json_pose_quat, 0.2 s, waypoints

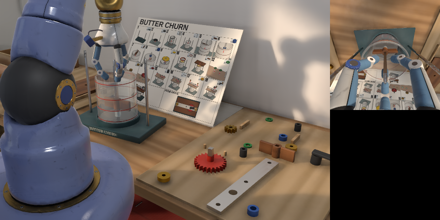R 452 262 159, 0 0 -100, 38 92 0, 31, tips 0 -24 147, 20 12 147, -21 12 147. Base. Camera -221 -488 475, 70 59 -39, 64 -77 -1
{"arm": {"position": [0.452, 0.262, 0.159], "rotation": [0.001, 0.194, 0.981, 0.000], "gripper": 0.031, "thumb": [0.000, -0.024, 0.147], "index": [0.020, 0.012, 0.147], "middle": [-0.021, 0.012, 0.147]}, "base": [0.000, 0.000, 0.000]}

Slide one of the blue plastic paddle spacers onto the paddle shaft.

{"arm": {"position": [0.454, 0.262, 0.185], "gripper": 0.032, "thumb": [0.000, -0.023, 0.147]}}
